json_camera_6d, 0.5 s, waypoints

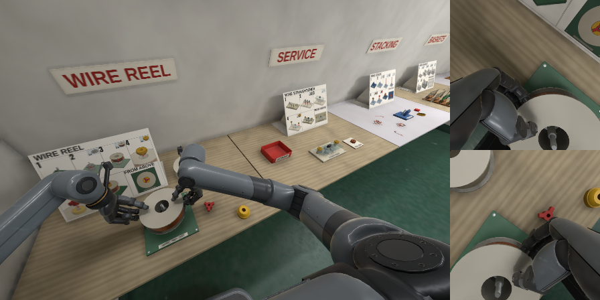R -175 189 578, -70 69 20, 60 40 70, 27, tips 17 25 124, 25 69 125, 6 69 125, -13 40 67. L -305 219 546, 74 37 56, 63 -67 -39, 27, tips 16 -25 124, 26 -69 125, 6 -69 125, -13 -40 66. Base. Camera 657, 0 -74 -67
{"right": {"position": [-0.175, 0.189, 0.578], "rotation": [-0.400, -0.607, 0.686, 0.597, 0.396, 0.698], "gripper": 0.027, "thumb": [0.017, 0.025, 0.124], "index": [0.025, 0.069, 0.125], "middle": [0.006, 0.069, 0.125], "ring": [-0.013, 0.040, 0.067]}, "left": {"position": [-0.305, 0.219, 0.546], "rotation": [-0.231, -0.643, 0.730, 0.635, -0.668, -0.388], "gripper": 0.027, "thumb": [0.016, -0.025, 0.124], "index": [0.026, -0.069, 0.125], "middle": [0.006, -0.069, 0.125], "ring": [-0.013, -0.040, 0.066]}, "base": [0.000, 0.000, 0.000]}

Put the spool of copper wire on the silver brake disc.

{"right": {"position": [-0.175, 0.199, 0.580], "rotation": [-0.407, -0.607, 0.682, 0.586, 0.399, 0.705], "gripper": 0.012, "thumb": [0.017, 0.025, 0.124], "index": [0.024, 0.055, 0.121], "middle": [0.006, 0.057, 0.121], "ring": [-0.013, 0.040, 0.067]}, "left": {"position": [-0.298, 0.225, 0.550], "rotation": [-0.229, -0.651, 0.724, 0.630, -0.666, -0.400], "gripper": 0.012, "thumb": [0.016, -0.025, 0.124], "index": [0.025, -0.058, 0.122], "middle": [0.006, -0.057, 0.121], "ring": [-0.013, -0.040, 0.066]}, "base": [0.000, 0.000, -0.001]}
